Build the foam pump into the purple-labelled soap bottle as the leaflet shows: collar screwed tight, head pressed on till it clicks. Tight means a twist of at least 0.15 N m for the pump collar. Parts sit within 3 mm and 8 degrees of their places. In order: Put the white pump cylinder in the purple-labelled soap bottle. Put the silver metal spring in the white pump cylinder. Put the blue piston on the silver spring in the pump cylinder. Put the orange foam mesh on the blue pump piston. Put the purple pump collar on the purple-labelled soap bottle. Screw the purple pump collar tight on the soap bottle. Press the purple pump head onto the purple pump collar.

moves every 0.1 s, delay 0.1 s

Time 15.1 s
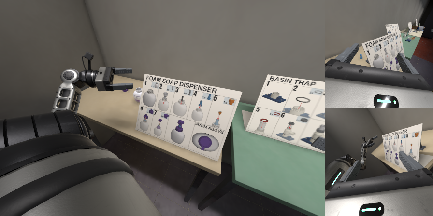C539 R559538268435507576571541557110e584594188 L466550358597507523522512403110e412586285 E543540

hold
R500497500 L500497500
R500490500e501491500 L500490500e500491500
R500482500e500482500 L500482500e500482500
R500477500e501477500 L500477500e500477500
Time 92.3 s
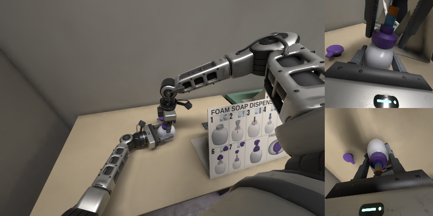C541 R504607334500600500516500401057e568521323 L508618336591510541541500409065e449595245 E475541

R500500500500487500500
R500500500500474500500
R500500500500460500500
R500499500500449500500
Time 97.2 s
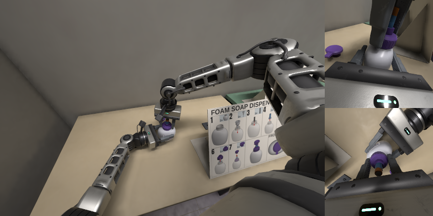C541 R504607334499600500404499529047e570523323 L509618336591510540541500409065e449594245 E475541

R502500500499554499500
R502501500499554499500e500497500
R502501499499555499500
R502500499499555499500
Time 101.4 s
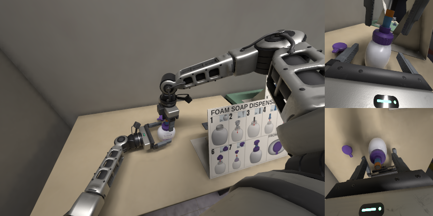C541 R505601334500600499536499407071e570519322 L501618333591510541541500409110e444597241 E475541

R500470504500496500500 L468495488499499502500
R500479516500490499500 L464492488497494507500
R500489530501483499500 L460487489493488513500
R496506541501476499500 L459482488490485516500
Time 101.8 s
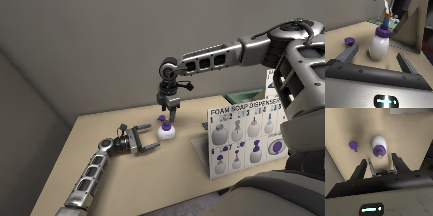C541 R504589337501600500543499410071e572515320 L487615328588516544545500411110e435600232 E475541

R493521546501473499503 L460478487489484517500
R491533544500475500500 L460477486488483516500
R490538540500478500496 L459476484487481515500
R491537533500483500500 L461477484488481513500
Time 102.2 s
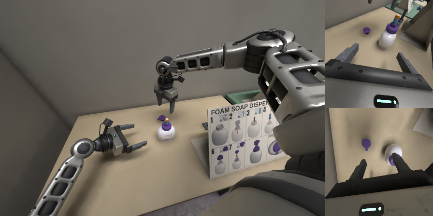C541 R502596355501600500572499431074e563521324 L470607322569544558565500424110e419598221 E475541

R492533525500488501500 L465480487489482510500e493497497
R495526516501492501500 L473485491492487506500e505502500
R498519508501495500500 L483490493495493503500e510505501
R499512503 L490494496497497502500e510505502
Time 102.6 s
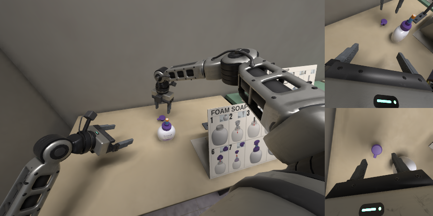C541 R498609366501600499585499447070e553531326 L455598316545562564582501442110e414597218 E475541

R500506501 L495497498e509504502
R500503501 Le509504501
L500500500
L500500500
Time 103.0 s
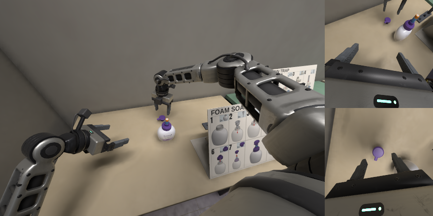C541 R498613367501600500585499448070e552533326 L452596315542565564583501444110e418599219 E475541

hold
hold
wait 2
R499508500500499501500
R498517500
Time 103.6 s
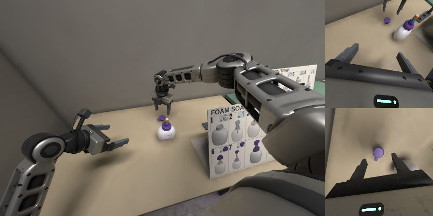C541 R498613367501600500585499448070e552533326 L452596315542565564583501444110e418599219 E475541

R499523500500500501500
R499523500
R500521500
R500519500
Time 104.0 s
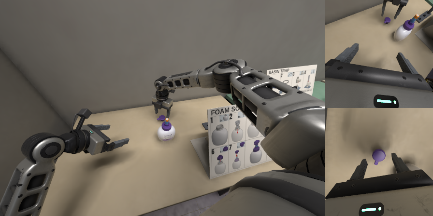C541 R498621367500600500586500449070e550538326 L452596315542565564583501444110e418599219 E475541

R500514500
R500508500
R500503500
hold
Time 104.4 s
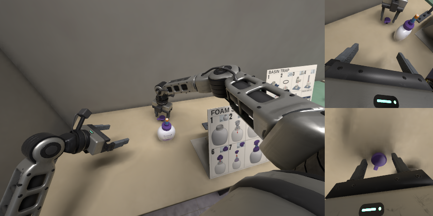C541 R498628367500600500586500449070e548541326 L452596315542565564583501444110e418599219 E475541

hold
R500500500500500500467
hold
hold
